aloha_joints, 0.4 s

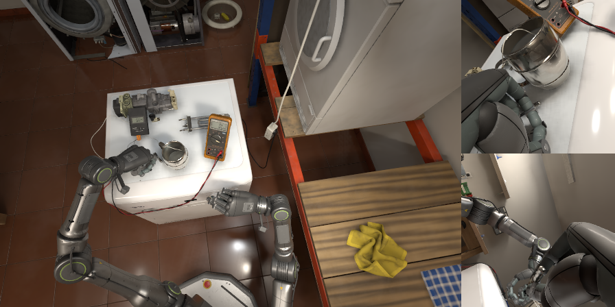R joints 100 -7 59 110 -68 -65, 490 313 62, -17 91 -39, -60 22 77, 0, tips 18 46 148, 19 66 148, 8 54 75, -12 51 67, -26 49 60. L joints 14 138 71 142 -80 -13, 445 600 19, 2 0 -100, -100 8 -2, 0, tips 22 -46 131, 23 -59 126, 8 -54 75, -12 -51 66, -26 -50 60. Torso joints 81. Camera 372 153 965, 31 22 -93, 59 -81 1
[0.250, 2.403, 1.241, 2.479, -1.393, -0.231, 0.00, 0.022, -0.046, 0.131, 0.023, -0.059, 0.126, 0.008, -0.054, 0.075, -0.012, -0.051, 0.066, -0.026, -0.050, 0.060, 1.743, -0.115, 1.024, 1.912, -1.189, -1.134, 0.00, 0.018, 0.046, 0.148, 0.019, 0.066, 0.148, 0.008, 0.054, 0.075, -0.012, 0.051, 0.067, -0.026, 0.049, 0.060, 0.081]

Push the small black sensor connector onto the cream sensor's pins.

[0.279, 2.378, 1.298, 2.435, -1.395, -0.189, 0.00, 0.024, -0.073, 0.112, 0.027, -0.045, 0.117, 0.008, -0.054, 0.075, -0.013, -0.051, 0.066, -0.026, -0.050, 0.060, 1.742, -0.115, 1.025, 1.912, -1.189, -1.133, 0.00, 0.024, 0.082, 0.130, 0.027, 0.030, 0.128, 0.008, 0.053, 0.075, -0.012, 0.052, 0.066, -0.026, 0.049, 0.060, 0.081]
